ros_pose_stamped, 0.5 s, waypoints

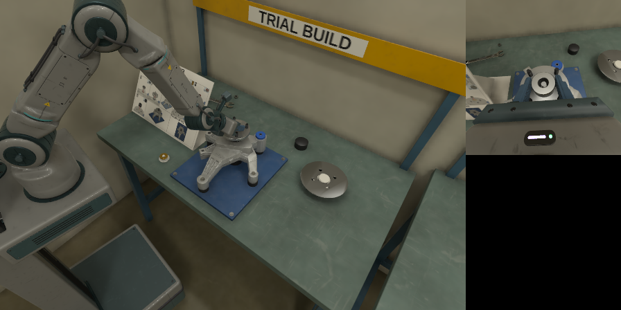R 630 -166 204, 76 12 -63, 16 -99 0, 48. Base. Camera 95 -734 882, 46 50 -73, 74 -67 1
pose: {position: {x: 0.6296, y: -0.1660, z: 0.2041}, orientation: {x: -0.901, y: -0.070, z: -0.427, w: 0.034}}
gripper: {position: 0.0477}
base: {forward: 0.0000, left: 0.0000, turn_left: 0.000}

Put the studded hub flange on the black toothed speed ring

pose: {position: {x: 0.6275, y: -0.1655, z: 0.1936}, orientation: {x: -0.900, y: -0.070, z: -0.428, w: 0.036}}
gripper: {position: 0.0375}
base: {forward: 0.0001, left: 0.0000, turn_left: 0.000}
